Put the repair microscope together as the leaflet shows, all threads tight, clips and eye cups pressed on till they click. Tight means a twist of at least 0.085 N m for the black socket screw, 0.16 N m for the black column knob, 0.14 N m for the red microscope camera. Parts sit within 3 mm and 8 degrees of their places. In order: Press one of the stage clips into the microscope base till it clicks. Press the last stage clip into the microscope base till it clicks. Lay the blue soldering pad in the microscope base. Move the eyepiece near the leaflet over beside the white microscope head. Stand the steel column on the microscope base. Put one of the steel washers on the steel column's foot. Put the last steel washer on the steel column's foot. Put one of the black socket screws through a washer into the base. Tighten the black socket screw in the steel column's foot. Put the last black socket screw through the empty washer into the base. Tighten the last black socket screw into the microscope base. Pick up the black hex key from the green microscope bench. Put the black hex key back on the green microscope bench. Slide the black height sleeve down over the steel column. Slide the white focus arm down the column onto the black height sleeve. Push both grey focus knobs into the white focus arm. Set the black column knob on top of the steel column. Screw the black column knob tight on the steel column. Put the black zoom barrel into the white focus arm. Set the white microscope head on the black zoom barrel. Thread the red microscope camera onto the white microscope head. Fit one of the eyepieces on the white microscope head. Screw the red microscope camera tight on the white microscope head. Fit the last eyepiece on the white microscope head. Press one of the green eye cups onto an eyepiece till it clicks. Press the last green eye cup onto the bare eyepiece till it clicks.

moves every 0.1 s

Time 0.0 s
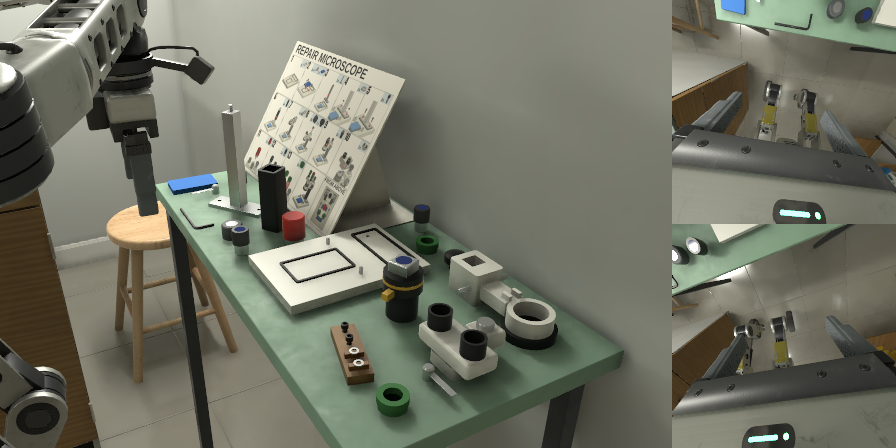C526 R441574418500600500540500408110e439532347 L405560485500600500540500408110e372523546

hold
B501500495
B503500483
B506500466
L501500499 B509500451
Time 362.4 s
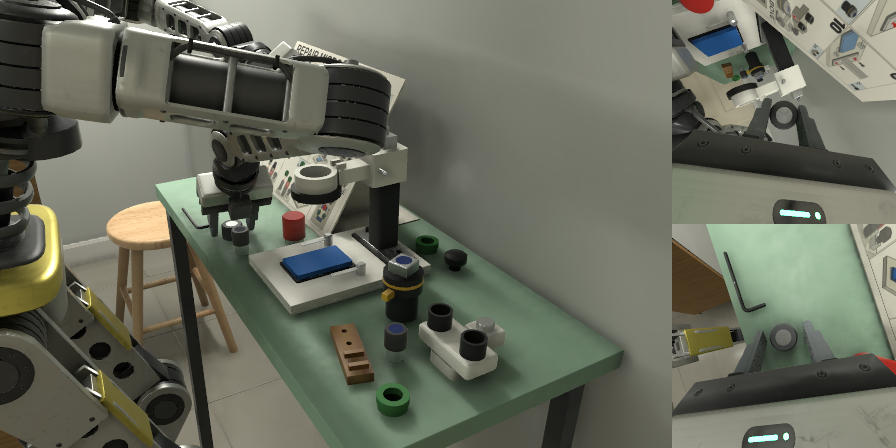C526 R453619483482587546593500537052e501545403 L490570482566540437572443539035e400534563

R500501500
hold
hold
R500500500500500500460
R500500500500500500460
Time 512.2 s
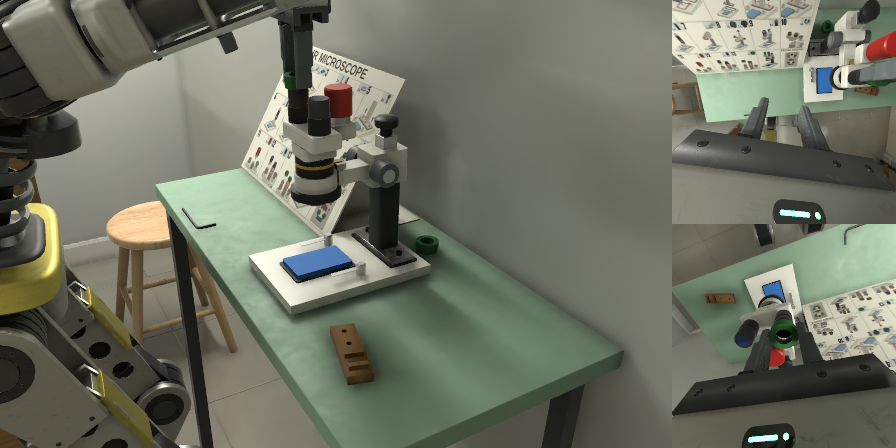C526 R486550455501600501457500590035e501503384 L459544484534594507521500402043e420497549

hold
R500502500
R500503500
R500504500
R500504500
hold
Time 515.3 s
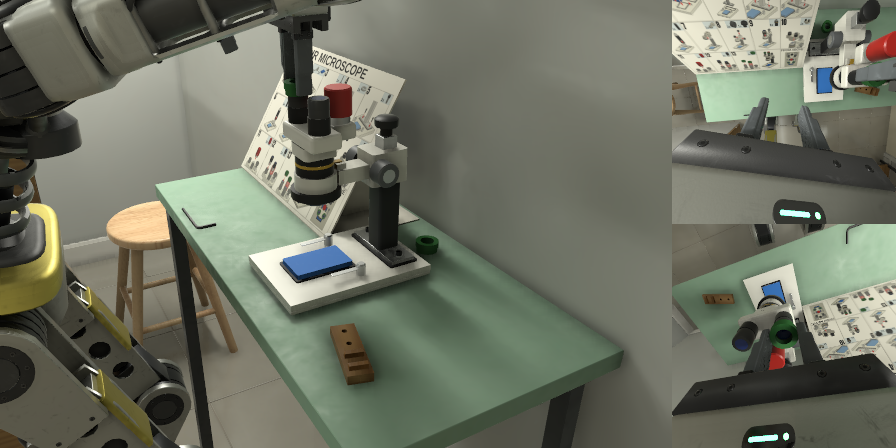C526 R486553455501600501457500590035e501505384 L459544484534594507521500402043e420497549

R500497500
hold
hold
hold
R500501500
R500502500
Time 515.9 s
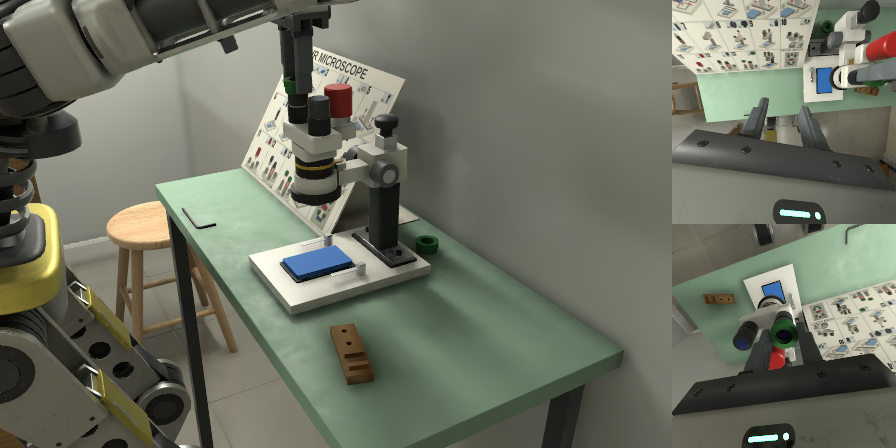C526 R486552455501600501457500590035e501504384 L459544484534594507521500402043e420497549

R500503500
hold
R500501500
hold
hold
R500501500500500500514
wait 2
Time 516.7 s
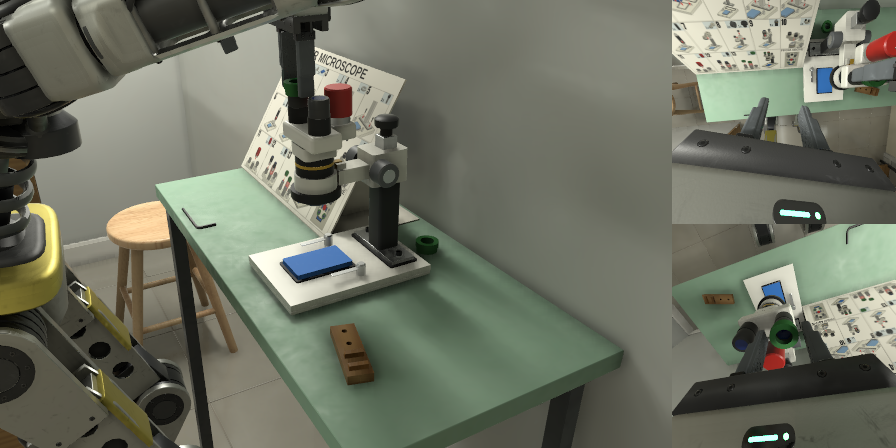C526 R486553455501600501457500590049e501505384 L459544484534594507521500402043e420497549

hold
R500496500
R500490500e498492500
R500486501
R500485500
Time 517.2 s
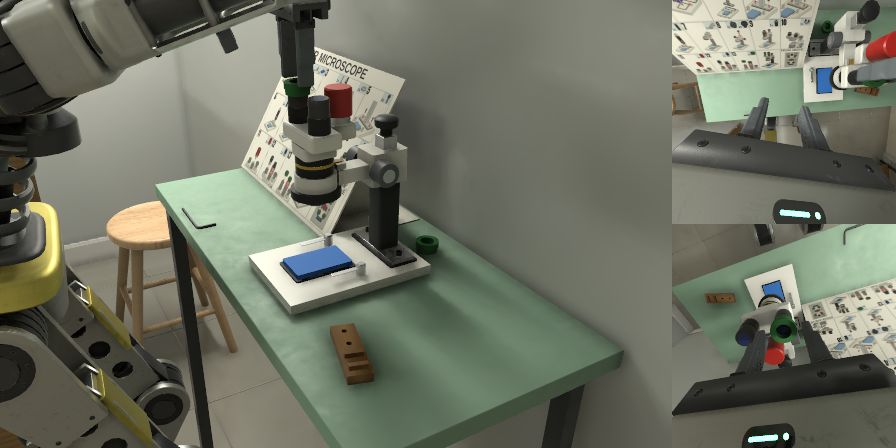C526 R486549455501600501457500590049e501502384 L459544484534594507521500402043e420497549

R501488500
hold
hold
hold
R502500497500502500503
R504500493500504501500
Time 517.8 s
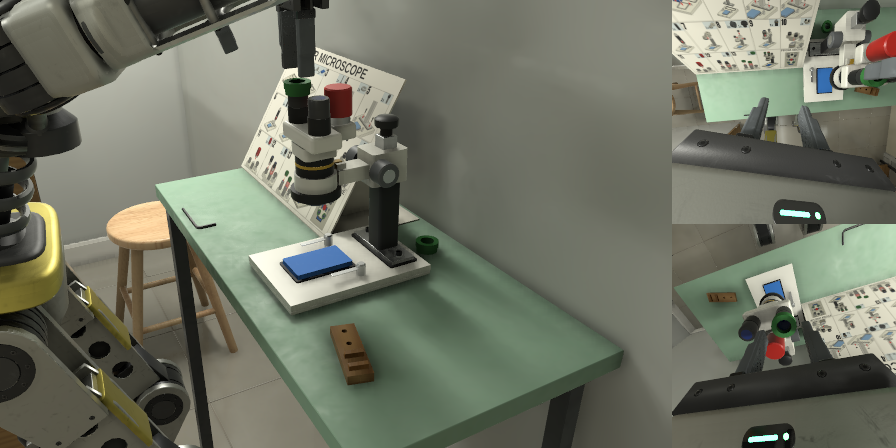C526 R486546454501600501458500591052e500501384 L459544484534594507521500402043e420497549

R509499486499507502494
R513499480499510502500
R517498475499512502500
R518498472499514503500e495503472
R519500473499515504500e494504473
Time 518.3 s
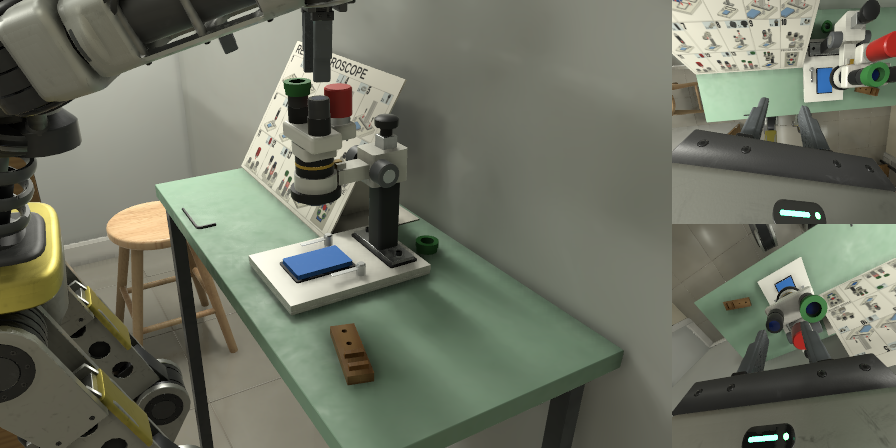C526 R494546443497600500477499597046e499503372 L459544484534594507521500402043e420497549

R520502476499515504500e495506477
R522505481500515504500
R523509485500515504500
R524513490500515504500
R525516494501515504500
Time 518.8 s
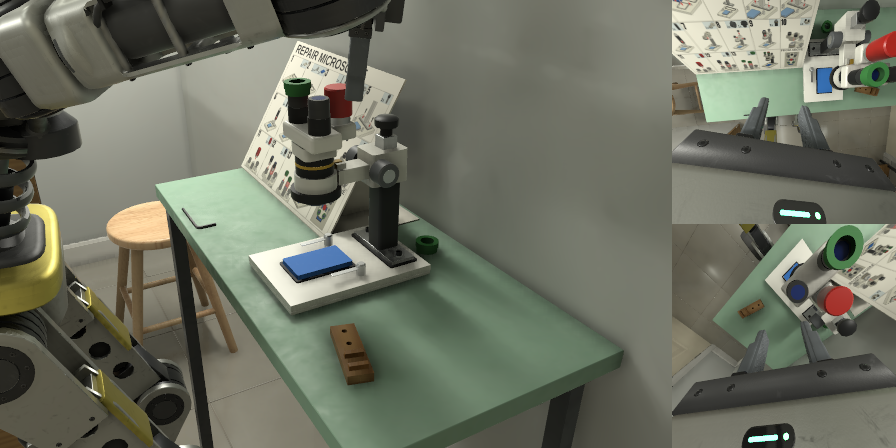C526 R504548434489599501502499600046e497508363 L459544484534594507521500402043e420497549

R525518496501514504500
R525518497501514505500
R525517497501515505500
R525518497501515504500
R525518497501515504500e502507501
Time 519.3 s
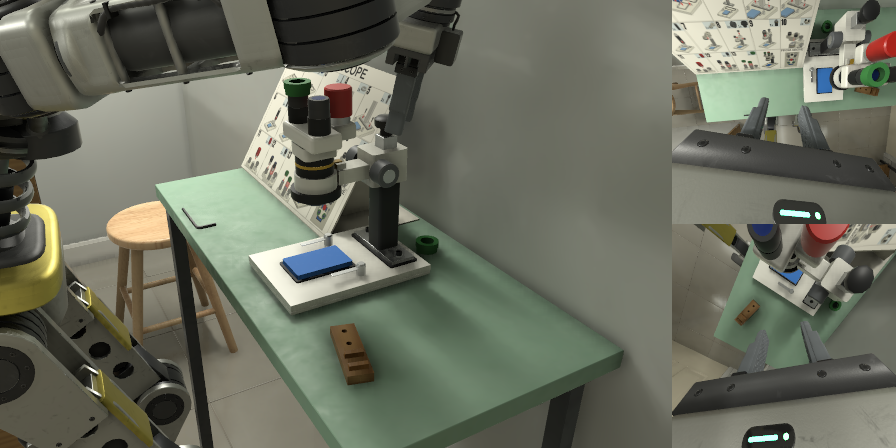C526 R519559431481598508533499594046e499514362 L459544484534594507521500402043e420497549

R525518498502514504500e502506502
R523520500502514505500
R522523502502514505500
R520524506503514504500
R517526509503514504500
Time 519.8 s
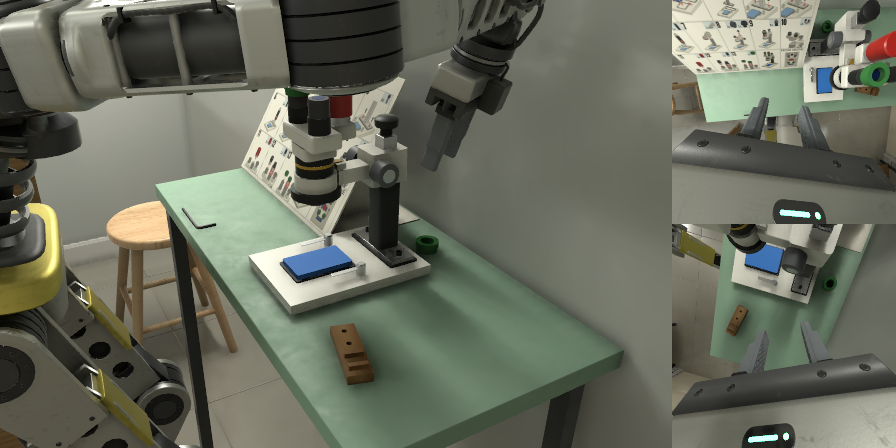C526 R532571432475595518557499582046e501520365 L459544484534594507521500402043e420497549

R515528511503514504500
R514530513504513504500
R514531515505513504500
R513532516504513503500e503515512
R511532517504513503500e503514513
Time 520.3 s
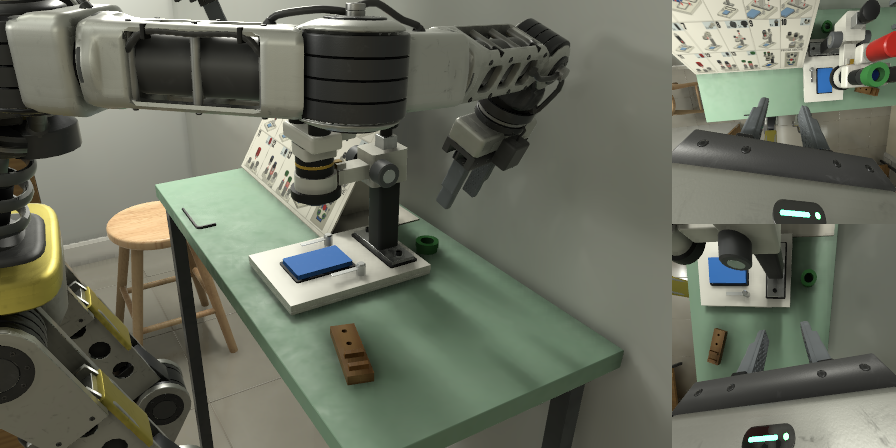C526 R539587439474591531576500565046e503529372 L459544484534594507521500402043e420497549

R510531518504512503500 Le498497500
R507530519504510503500
R503528522503508502500
R498528525502506501500
R495526527502504501500
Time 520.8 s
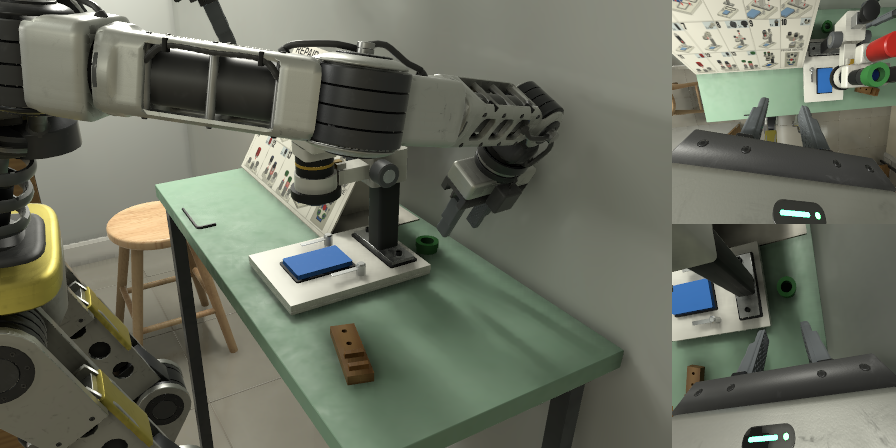C526 R542603451475588541586500551046e504538381 L459544484534594507521500402043e419496549

R494524524501503500500
R495520520501502500500
R497514514
R498508509500501500500
R499504504500501500500
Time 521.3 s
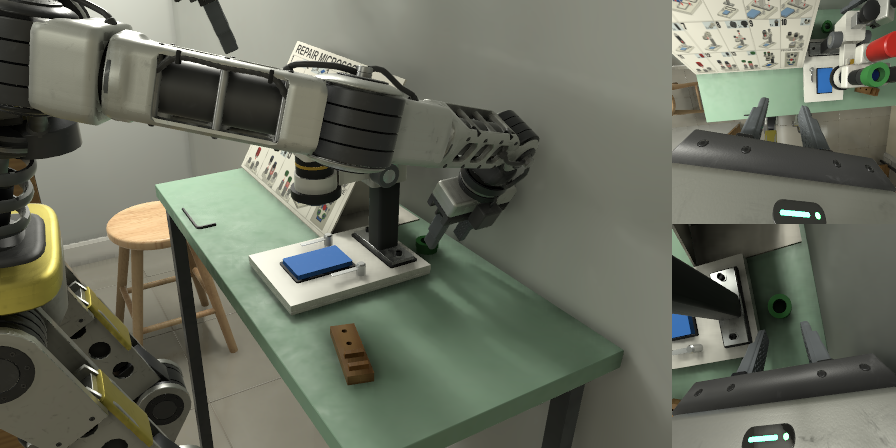C526 R540613460476587543588500548046e503544389 L459544484534594507521500402043e419496549

hold
hold
hold
R499502503
R497504506
R493508510
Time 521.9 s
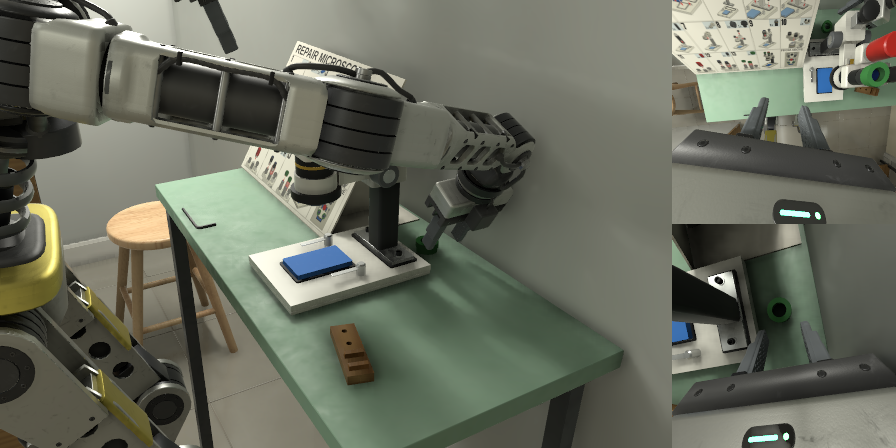C526 R539614462476587543588500548046e503545390 L459544484534594507521500402043e419496549

R491511512
R491512514
R492510515
R493507512
R494504508
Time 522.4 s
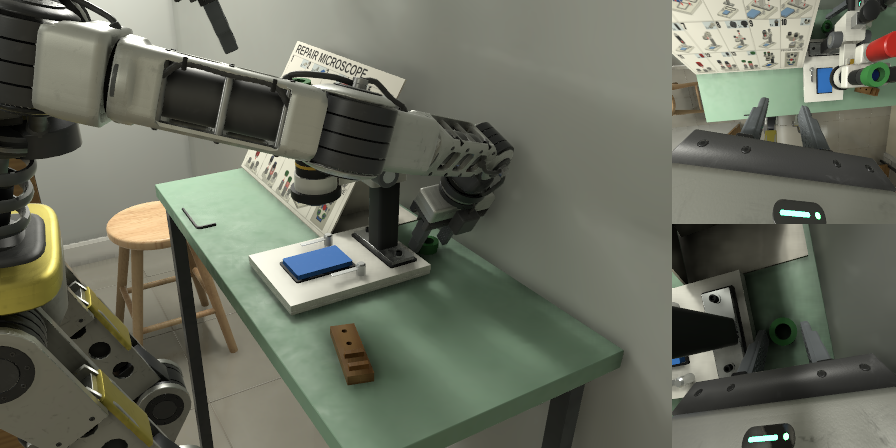C526 R535619469476587543588500548046e502548395 L459544484534594507521500402043e419496549

R497502504
hold
hold
hold
R500500500501500499460
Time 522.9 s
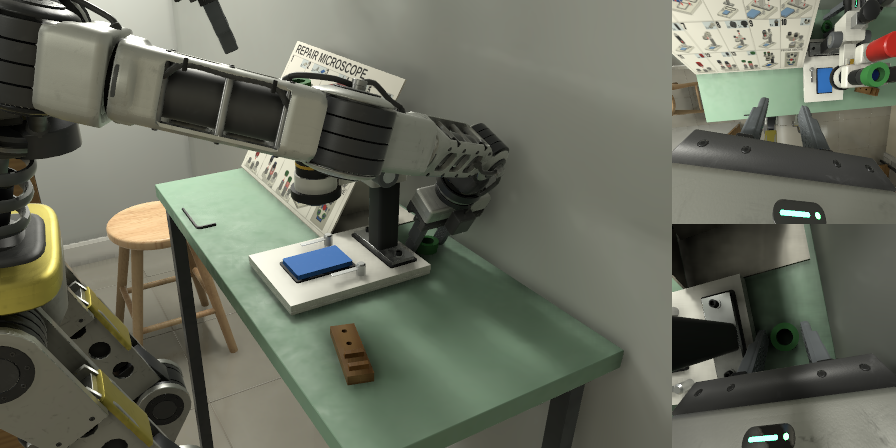C526 R534620470476587543588500548043e502548395 L459544484534594507521500402043e419496549

R500500500500500499460
R500500500500500500464
hold
hold
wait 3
R502498497e501495499
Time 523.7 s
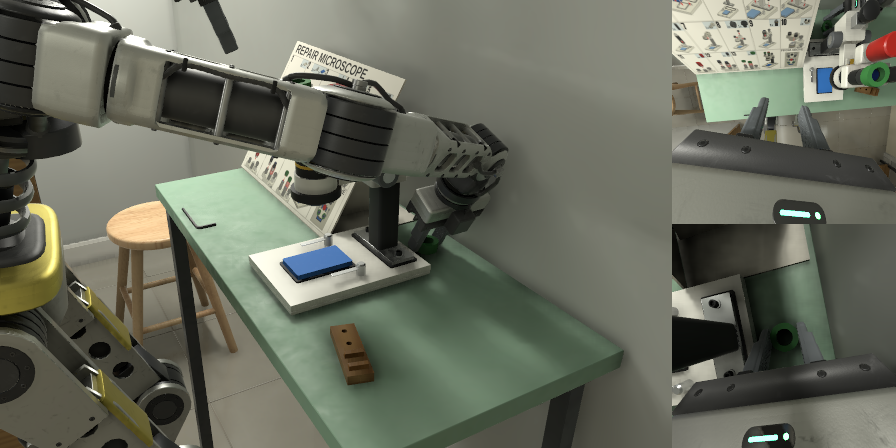C526 R534620470477587544588500548036e502548395 L459544484534594507521500402043e419496549

R504495493
R507490488
R509487482
R510482478
R510478476
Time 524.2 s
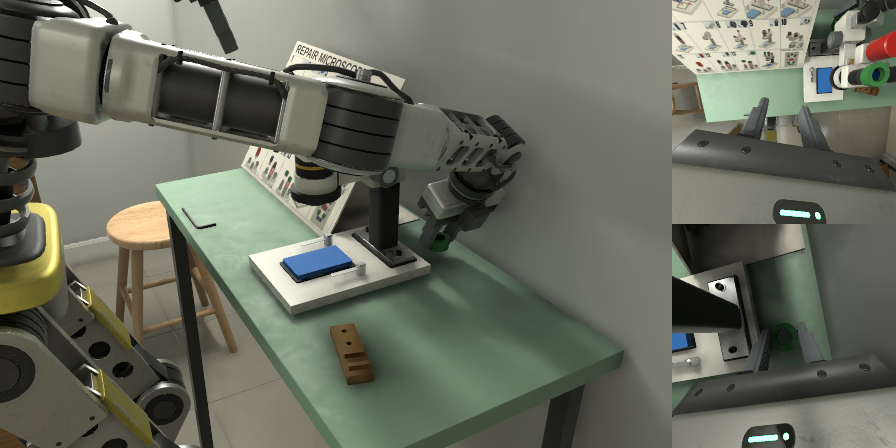C526 R538614462477587544588499548036e503544389 L459544484534594507521500402043e419496549

R508476476
R506475476500501501500
R505475476
R505474477500501500500e500483479
R502473479499502500500
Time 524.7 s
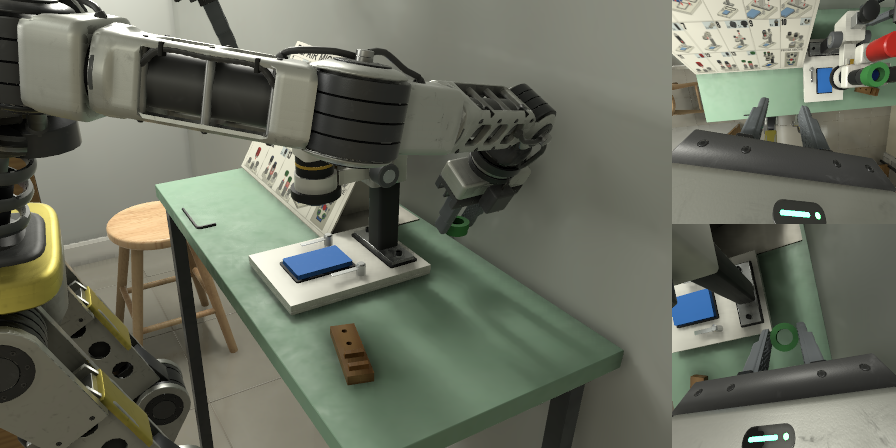C526 R541600449477587544589500546036e503537376 L459544484534594507521500402043e419496549

R498472481499503501500
R494471484500503501500
R492469486500504500500
R490469488500505500500
R488469488500505501500
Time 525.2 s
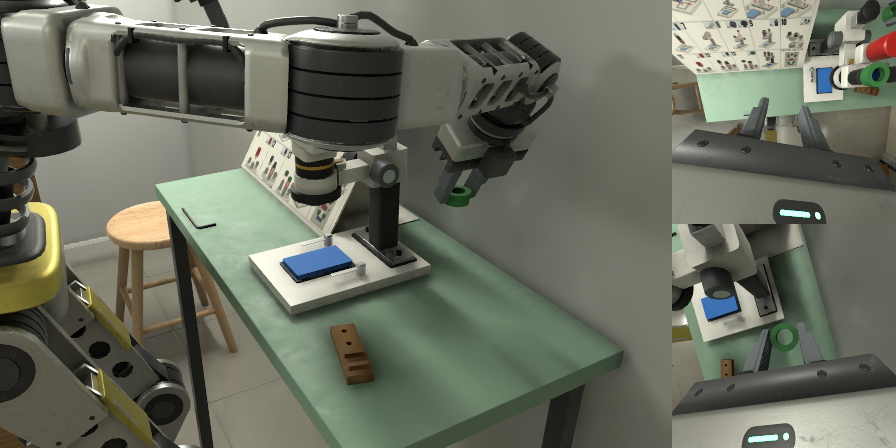C526 R538584441481587545592500539036e500529363 L459544484534594507521500402043e419496549

R488469489500505501500e491483480
R488469489500505500500
R487469489500505500500
R486469490500505500500
R484471492500505500500
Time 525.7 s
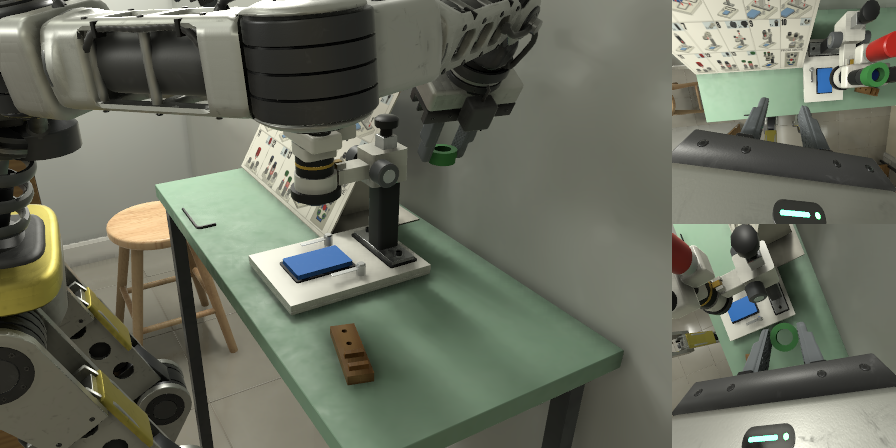C526 R531567435485587547595500530036e495521352 L459544484534594507521500402043e419497549

R481473493500506501500
R479475495500507501500
R476477497500507500500
R473480500500507500500
R471481501500507501500
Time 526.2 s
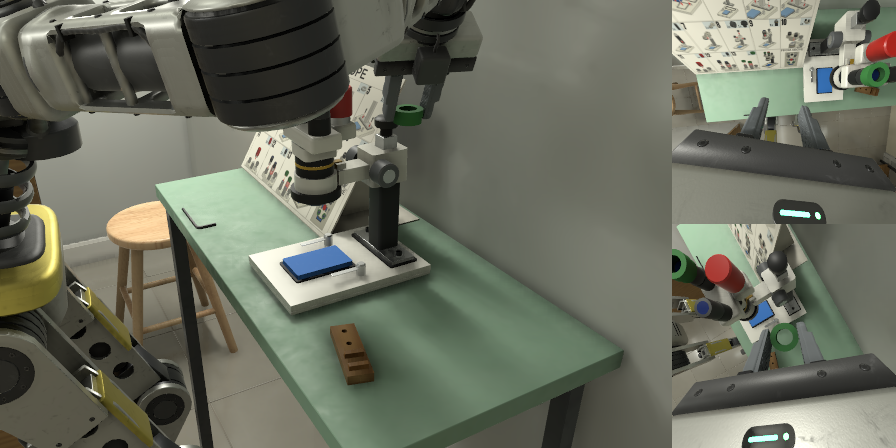C526 R519554433492587548598500517036e489518344 L459544484534594507521500402043e419497549

R471482502500507501500e491491490
R470483502500508500500
R470484503500508500500
R471486505500507500500
R474492512500507500500
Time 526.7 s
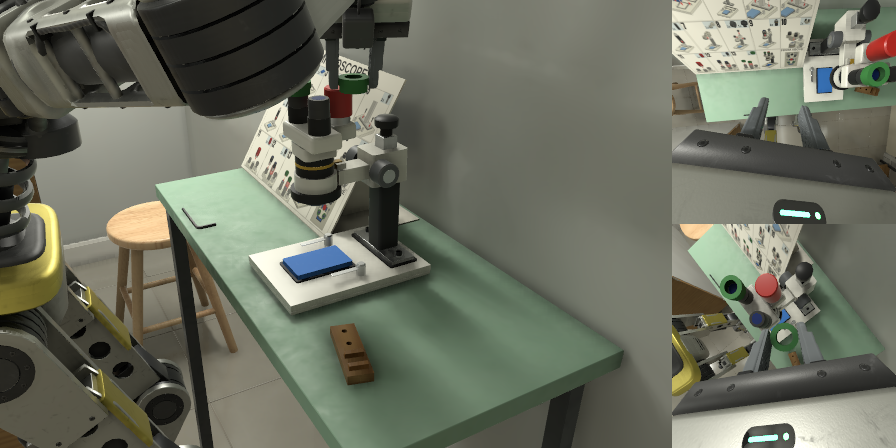C526 R502545434499587549600500503036e485514340 L459544484534594507521500402043e419496549

R477500518500506500500
R481506519500505500500
R486509517500504500500
R492510510
R498508503
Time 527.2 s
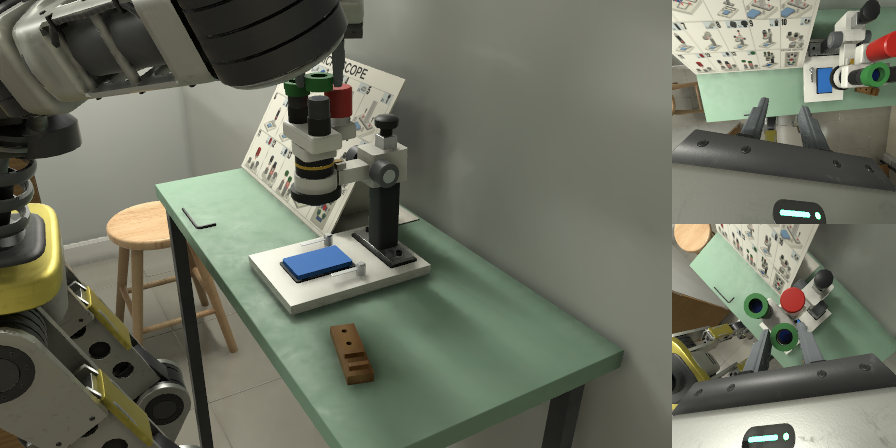C526 R493547443503587549600499494036e489512345 L459544484534594507521500402043e419496549

R500505499
hold
hold
hold
R500500501
R500501501500500499500
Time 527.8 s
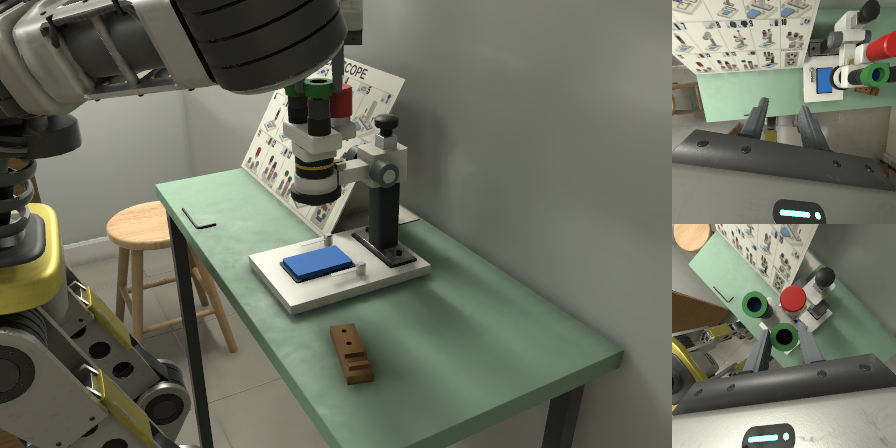C526 R493549443503587549600500494036e489512345 L459544484534594507521500402043e419496549

R500502501
R500502500
R500501500501500500500
hold
hold
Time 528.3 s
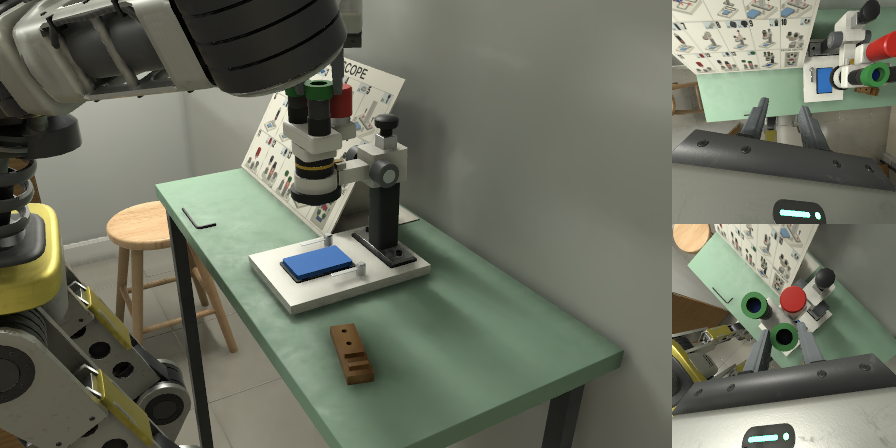C526 R493549443504587549600499494036e489513344 L459544484534594507521500402043e419496549

R499501500
hold
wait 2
R500501499
hold
R500502500
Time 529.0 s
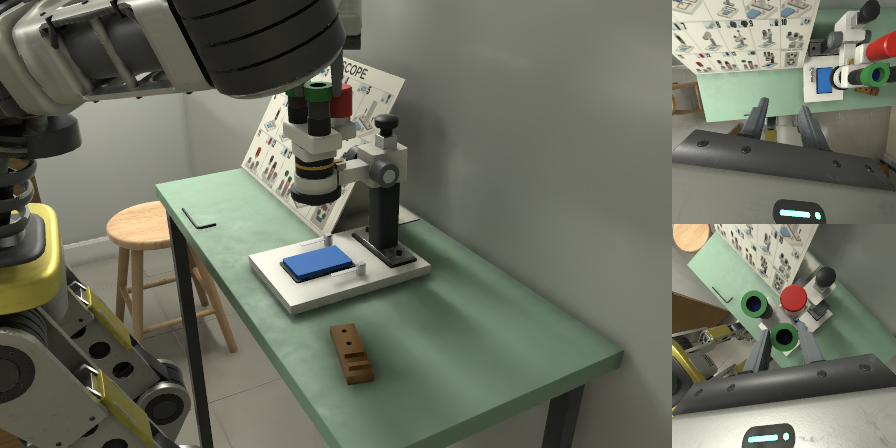C526 R493550443504587550600499494036e488513344 L459544484534594507521500402043e419496549

R500502500
R500503500
R500503500
hold
hold
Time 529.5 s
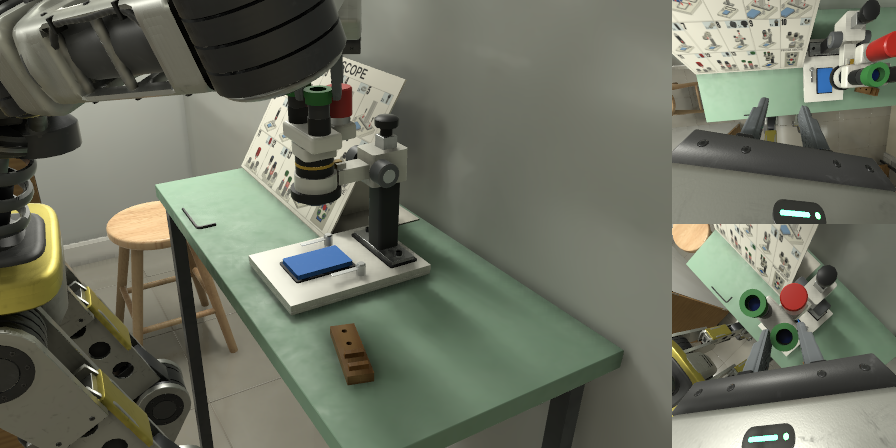C526 R493551443504587549600499494036e488513344 L459544484534594507521500402043e419496549

hold
R500501500
R500503500
R500503500
R500503500
R500504500
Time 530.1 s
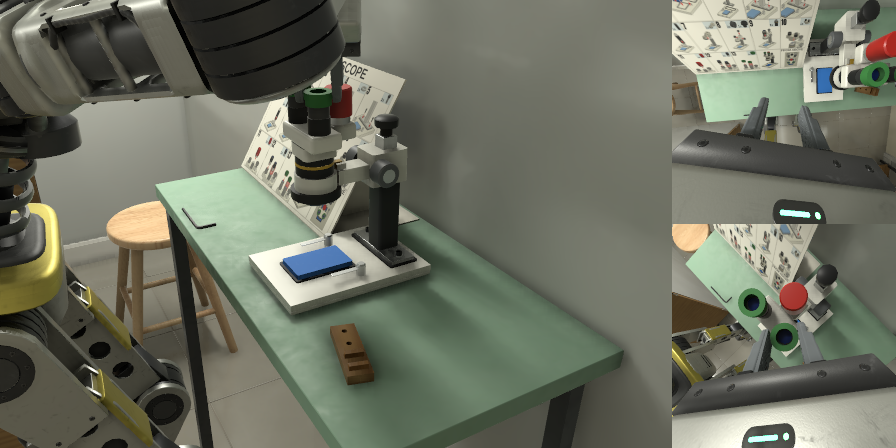C526 R493552443504587550600499494036e488514344 L459544484534594507521500402043e419496549

hold
R500505500
R501506501
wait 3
R501507501
R501509501
hold
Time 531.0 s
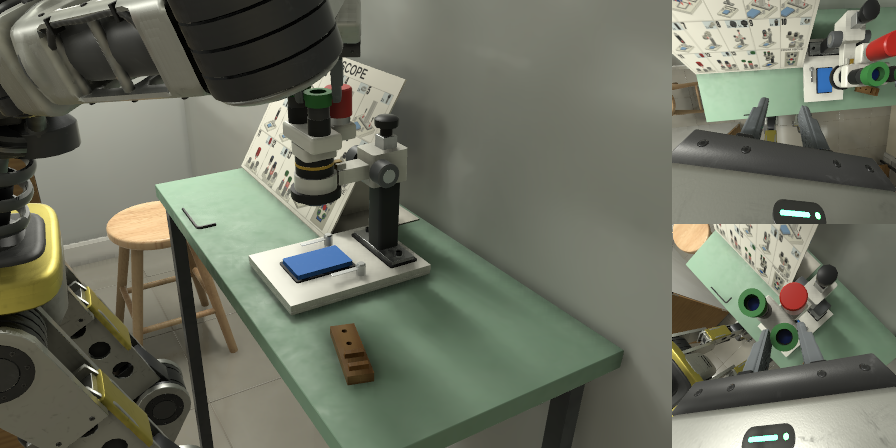C526 R493552443504586550600498494036e488514344 L459544484534594507521500402043e419496549

R501508501
R501506501e500497502
R500504501
R500501500
R500499500
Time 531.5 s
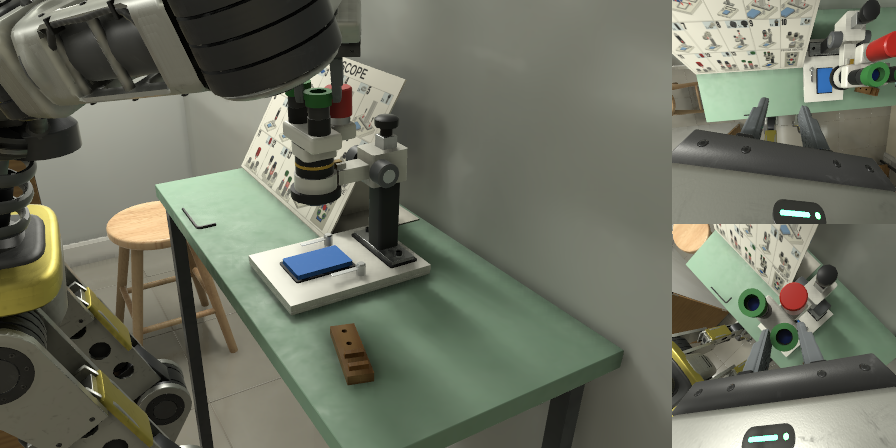C526 R493552443504587550600499494036e488513344 L459544484534594507521500402043e419497549

R500498500
R500497500
hold
hold
hold
R500501500
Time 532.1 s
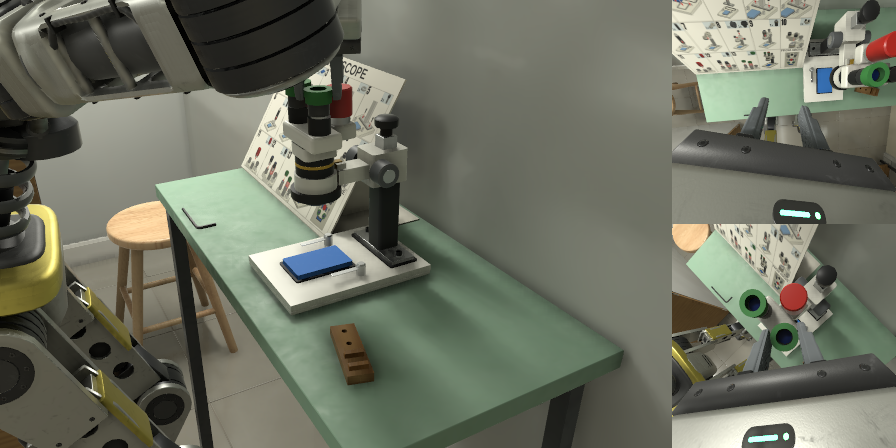C526 R493551443504587549600499494036e488513344 L459544484534594507521500402043e419497549

R500502500
R500502500
R500502500
hold
hold
R500501500500500500515
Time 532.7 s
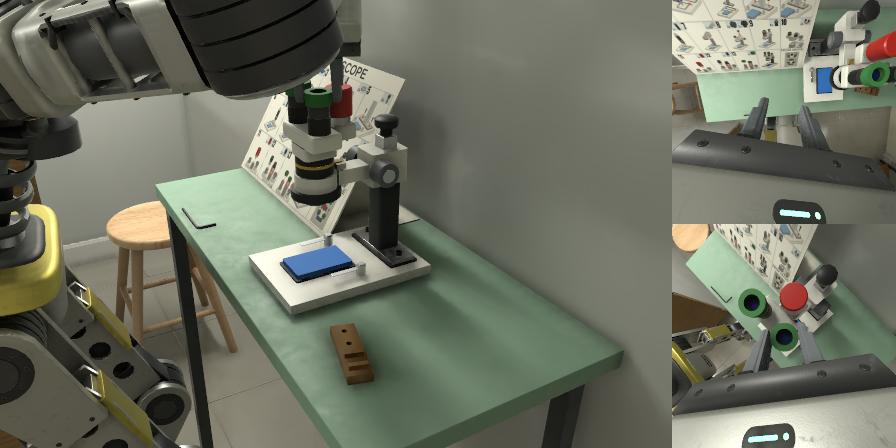C526 R493552443504587550600499494036e488513344 L459544484534594507521500402043e419497549

hold
hold
hold
R500499500
R500497499
R500494497
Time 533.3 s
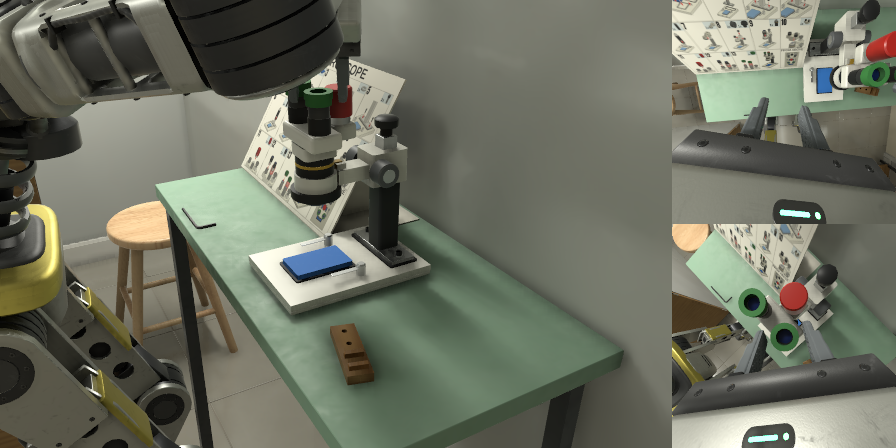C526 R493551443504587550600499494051e488513344 L459544484534594507521500402043e419497549

R500488493
R500483490
R500480486
R501480482
R502480480
